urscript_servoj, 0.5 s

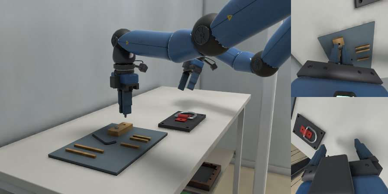R joints 30 32 79 29 -110 -58, 585 -392 934, 21 42 -89, 63 -75 -20, 94. L joints -20 53 40 0 -94 81, 673 -3 918, 0 0 -100, -88 48 0, 12. Torso joints 681. Camera 240 760 1159, 42 -88 -22, -91 -43 0
servoj([0.5312, 0.5507, 1.3769, 0.5140, -1.9177, -1.0047]) # right
rq_move(0) # right
servoj([-0.3532, 0.9316, 0.7029, -0.0009, -1.6376, 1.4223]) # left
rq_move(222) # left
set_torso([0.681])

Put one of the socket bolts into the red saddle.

servoj([-0.4557, 0.8558, 0.8689, 0.0004, -1.7283, 1.7970]) # left
rq_move(254) # left
